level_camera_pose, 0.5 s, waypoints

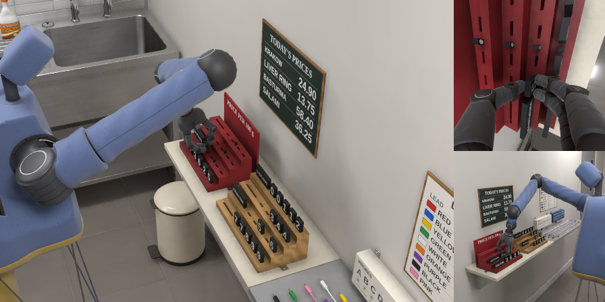R -73 1357 1969, 39 91 16, -83 42 -37, 14, tips 0 -18 175, 15 19 177, -15 19 177. Base. Camera 1449, 0 58 82, 100 -1 0
R482839742539591516417542463014t500500500i500500500m500500500 B500500500

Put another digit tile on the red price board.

R482832742538591516417542463024t500489503m500501501
